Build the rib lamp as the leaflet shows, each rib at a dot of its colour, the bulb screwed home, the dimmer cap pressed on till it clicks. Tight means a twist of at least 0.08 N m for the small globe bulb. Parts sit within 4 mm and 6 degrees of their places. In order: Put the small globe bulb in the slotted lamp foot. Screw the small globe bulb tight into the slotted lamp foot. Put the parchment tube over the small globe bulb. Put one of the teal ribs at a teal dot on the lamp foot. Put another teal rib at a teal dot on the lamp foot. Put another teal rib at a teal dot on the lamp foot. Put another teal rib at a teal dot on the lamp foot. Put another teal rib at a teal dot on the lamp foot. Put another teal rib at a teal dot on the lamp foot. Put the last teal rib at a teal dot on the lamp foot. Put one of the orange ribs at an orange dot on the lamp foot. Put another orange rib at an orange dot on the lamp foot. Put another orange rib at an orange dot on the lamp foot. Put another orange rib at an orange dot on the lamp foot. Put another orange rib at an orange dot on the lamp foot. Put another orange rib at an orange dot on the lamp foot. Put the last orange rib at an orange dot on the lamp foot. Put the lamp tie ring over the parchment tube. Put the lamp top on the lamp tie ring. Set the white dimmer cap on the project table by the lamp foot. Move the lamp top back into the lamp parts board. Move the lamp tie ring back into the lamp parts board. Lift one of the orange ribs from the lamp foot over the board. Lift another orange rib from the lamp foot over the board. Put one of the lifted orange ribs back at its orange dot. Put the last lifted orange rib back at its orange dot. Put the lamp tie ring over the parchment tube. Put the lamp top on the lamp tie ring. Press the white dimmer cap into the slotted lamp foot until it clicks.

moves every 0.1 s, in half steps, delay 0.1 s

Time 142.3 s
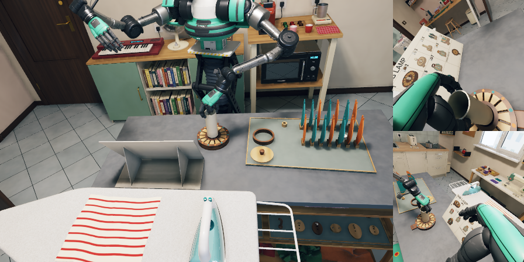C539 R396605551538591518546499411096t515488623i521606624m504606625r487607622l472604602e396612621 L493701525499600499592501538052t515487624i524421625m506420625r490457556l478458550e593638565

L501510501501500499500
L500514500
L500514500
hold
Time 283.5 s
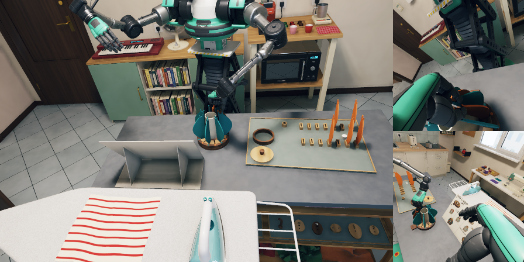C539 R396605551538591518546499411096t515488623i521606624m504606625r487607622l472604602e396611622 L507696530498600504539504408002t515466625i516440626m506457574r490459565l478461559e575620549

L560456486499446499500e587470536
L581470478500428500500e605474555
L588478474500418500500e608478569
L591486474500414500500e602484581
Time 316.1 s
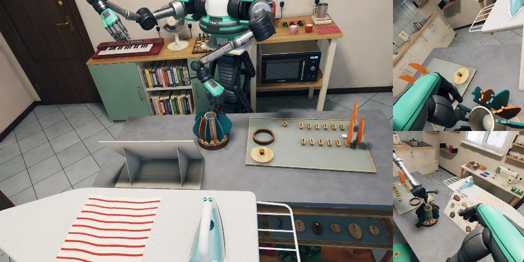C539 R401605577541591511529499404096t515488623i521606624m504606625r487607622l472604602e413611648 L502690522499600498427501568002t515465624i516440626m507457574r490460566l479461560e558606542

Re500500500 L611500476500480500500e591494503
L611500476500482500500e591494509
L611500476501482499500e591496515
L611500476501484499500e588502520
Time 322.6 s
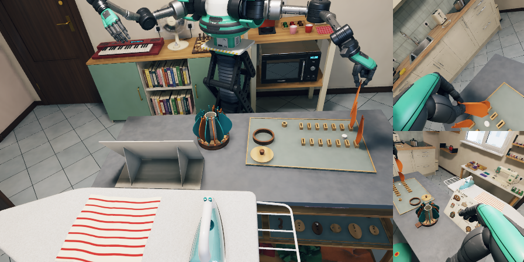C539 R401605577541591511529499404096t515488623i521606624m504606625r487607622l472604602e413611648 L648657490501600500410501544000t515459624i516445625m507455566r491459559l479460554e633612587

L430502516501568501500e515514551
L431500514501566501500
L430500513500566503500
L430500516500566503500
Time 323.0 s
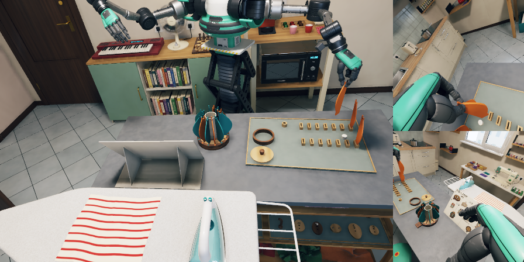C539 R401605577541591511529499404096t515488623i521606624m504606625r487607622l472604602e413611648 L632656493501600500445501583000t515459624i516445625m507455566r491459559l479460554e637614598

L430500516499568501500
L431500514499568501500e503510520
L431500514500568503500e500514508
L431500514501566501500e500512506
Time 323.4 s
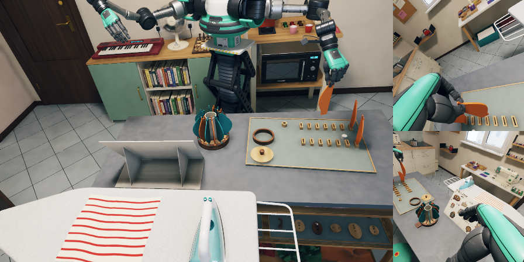C539 R401605578541591511529499404096t515488623i521606624m504606625r487607622l472604602e413611648 L618656496501600499489502599000t515459624i516445625m507455566r491459559l479460554e637616602

L431498514500566503500e499510499
L432500516500566503500e497510492
L432500513500568503500e495508482
L432500513500568500500e494506475
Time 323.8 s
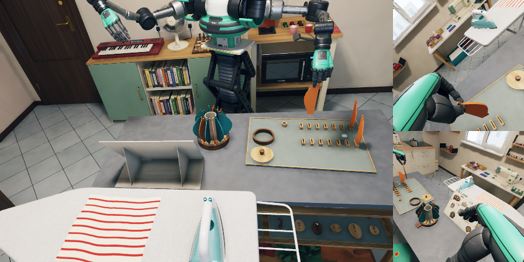C539 R401605577541591511529499404096t515488623i521606624m504606625r487607622l472604602e413611648 L604656499500600498536501593000t515459624i516445625m507455566r491459559l479460554e637617601

L431500514500566500500
L431498514500566503500
L431498514500566503500
L434498514501566501500
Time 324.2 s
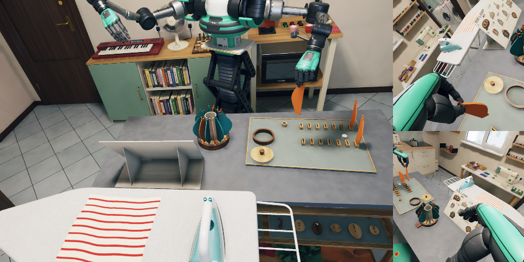C539 R401605577541591511529499404096t515488623i521606624m504606625r487607622l472604602e413611648 L591656501500600498570502571000t515459624i516445625m507455566r491459559l479460554e636618596

L434498514501566501500
L434500514501566501500
L434500514501566501500
L434500514500566500500
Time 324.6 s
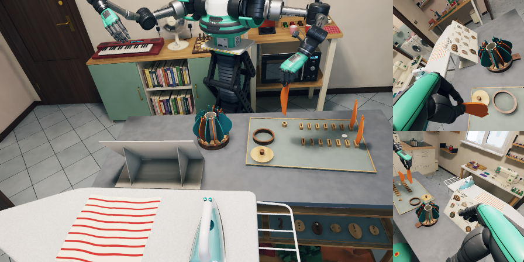C539 R401605577541591511529499404096t515488623i521606624m504606625r487607622l472604602e413611648 L576656504498600499597502525000t515459624i516445625m507455566r491459559l479460554e631615582

L432498513500566500500
L434498514501566501500
L434498514501566501500
L434498514500566500500
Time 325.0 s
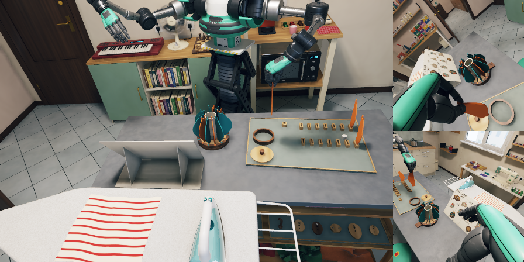C539 R401605577541591511529499404096t515488623i521606624m504606625r487607622l472604602e413611648 L562655507497600500598503478000t515459624i516445625m507455566r491459559l479460554e623610569

L434500514500566500500
L432498513500566500500
L432498513501566501500e425472442
L432498513501566501500e421472447
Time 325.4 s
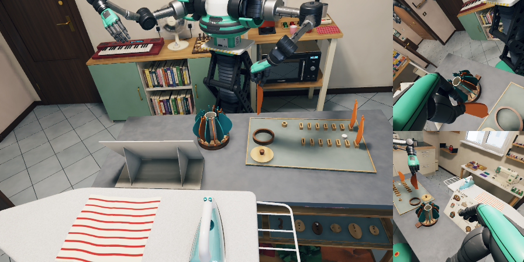C539 R401605577541591511529499404096t515488623i521606624m504606625r487607622l472604602e413611648 L549655509498600501580502441000t515459624i516445625m507455566r491459559l479460554e613606560

L432498513500564500500
L434500514501564499500
L434496514501566499500
L434498514500566500500
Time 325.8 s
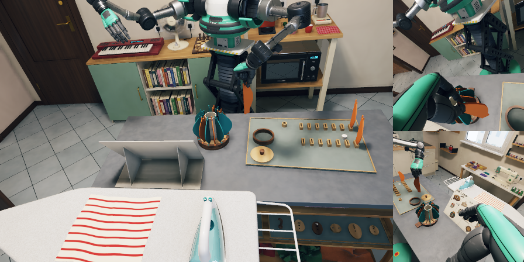C539 R401605577541591511529499404096t515488623i521606624m504606625r487607622l472604602e413611648 L534655512498600503539504408000t515459624i516445625m507455566r491459559l479460554e592601547

L432498513500566500500e405488476
L432498513500566500500e402488481
L432498513500566500500e401488488
L432498513500566500500
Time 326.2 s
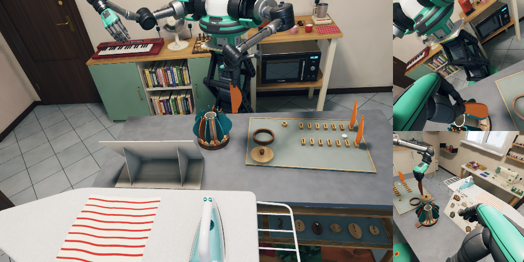C539 R401605577541591511529499404096t515488623i521606624m504606625r487607622l472604602e413611648 L521655514499600504499504400000t515459624i516445625m507455566r491459559l479460554e577599543

L434498514499564499500
L442498511499556499500e418488508
L456498508500544500500e434478512
L476498505500524500500e461480509
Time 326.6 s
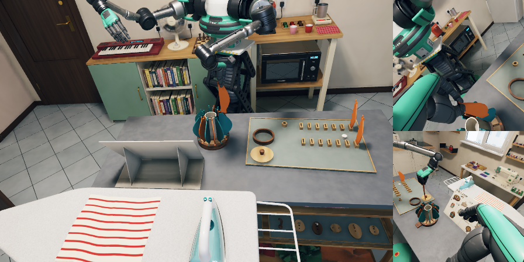C539 R401605577541591511529499404096t515488623i521606624m504606625r487607622l472604602e413611648 L508655517501600504456504410000t515459624i516445625m507455566r491459559l479460554e558598543

hold
hold
hold
hold
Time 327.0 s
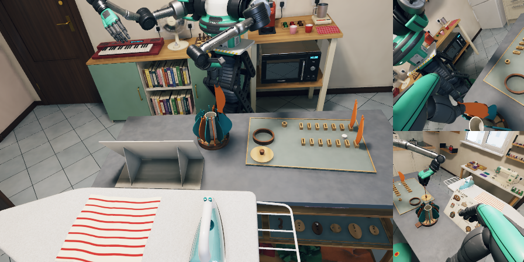C539 R401605577541591511529499404096t515488623i521606624m504606625r487607622l472604602e413611648 L505655518501600504446504416000t515459624i516445625m507455566r491459559l479460554e553595544

hold
hold
hold
L503500500
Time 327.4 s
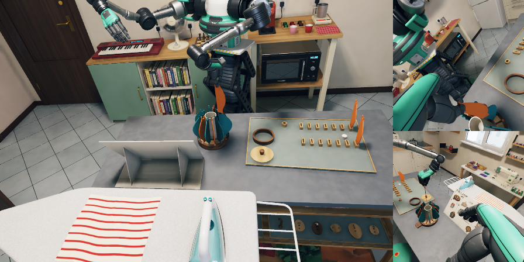C539 R401605577541591511529499404096t515488623i521606624m504606625r487607622l472604602e413611648 L505655518501600504446504416000t515459624i516445625m507455566r491459559l479460554e553595544

hold
hold
L499518499499498499500
L497540500499494499500
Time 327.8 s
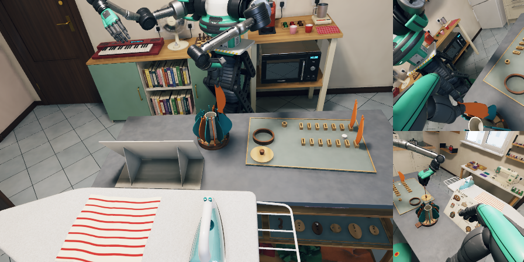C539 R401605577541591511529499404096t515488623i521606624m504606625r487607622l472604602e413611648 L505655518501600504447504416000t515459624i516445625m507455566r491459559l479460554e553596544

L497572500499492499500
L499594499
L499608499500496500500e480550501
L500608500e477548503
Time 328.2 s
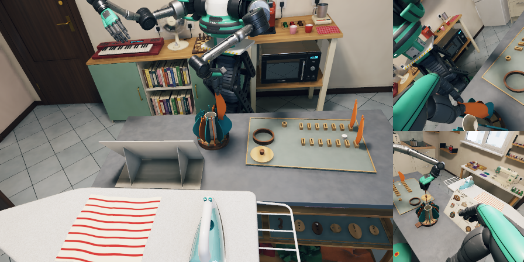C539 R401605577541591511529499404096t515488623i521606624m504606625r487607622l472604602e413611648 L505668517503600503450504413000t515459624i516445625m507455566r491459559l479460554e551602543

L500600500e475546506
L500590500
L499566501
L500542503
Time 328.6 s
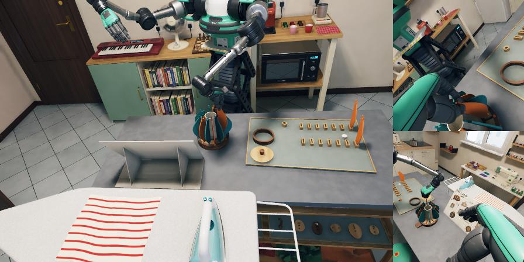C539 R401605577541591511529499404096t515488623i521606624m504606625r487607622l472604602e413611648 L504691517503600503451504413000t515459624i516445625m507455566r491459559l479460554e545615545

L500518500
hold
L500500500
hold
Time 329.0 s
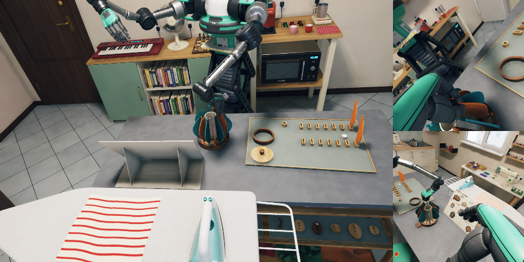C539 R401605577541591511529499404096t515488623i521606624m504606625r487607622l472604602e413611648 L504695517502600503451504413000t515459624i516445625m507455566r491459559l479460554e544616545

hold
hold
L499502501
L499506501500502500500
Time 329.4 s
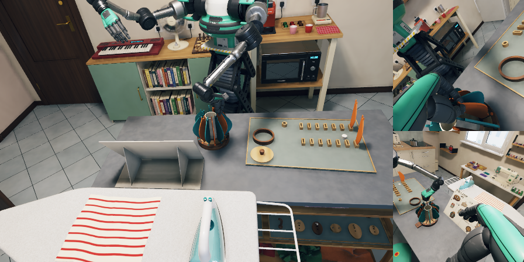C539 R401605577541591511529499404096t515488623i521606624m504606625r487607622l472604602e413611648 L504695517502600503451504413000t515459624i516445625m507455566r491459559l479460554e544616545

L499508501
L500510500
L500512500
L501510501
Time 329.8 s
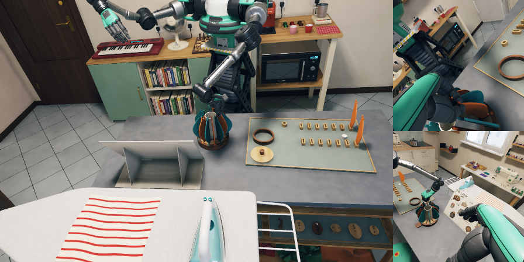C539 R401605577541591511529499404096t515488623i521606624m504606625r487607622l472604602e413611648 L504697517502600503450504413000t515459624i516445625m507455566r491459559l479460554e543618546

L501504501
hold
hold
L500502500500498500500
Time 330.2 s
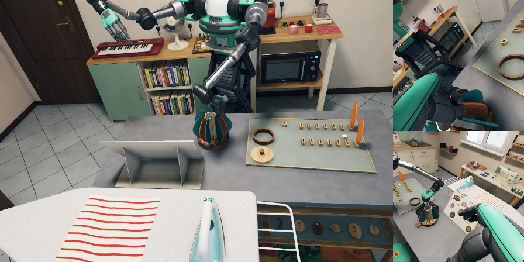C539 R401605577541591511529499404096t515488623i521606624m504606625r487607622l472604602e413611648 L504698518502600503450504413000t515459624i516445625m507455566r491459559l479460554e543618546

L501506499t501495499i501504499
Lt500498500i500501500
Lt500501500i500499500
Lt500502500
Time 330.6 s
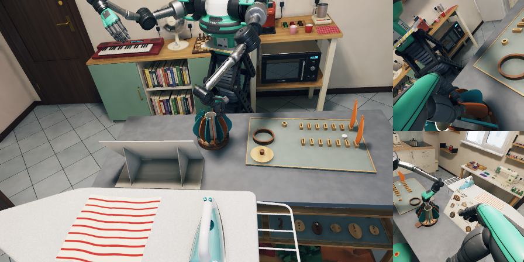C539 R401605577541591511529499404096t515488623i521606624m504606625r487607622l472604602e413611648 L504699517502600503451504413000t515460625i516444626m507455566r491459559l479460554e543619546

Lt500502499i500498499
Lt500503500
Li499497500
Lt500503500i499499500m500500502r500500502l500500502
